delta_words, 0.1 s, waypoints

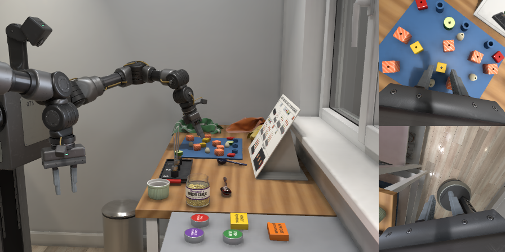R -348 409 1062, 0 100 0, -89 0 -46, 32. L 51 441 1848, 39 92 10, 26 0 -97, 41. Base. Camera 511, 0 21 98, 100 0 0

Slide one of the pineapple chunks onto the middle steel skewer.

R left 1 near 1 tipaway 0 L right 6 down 29 away 1 cw 1 B500500500
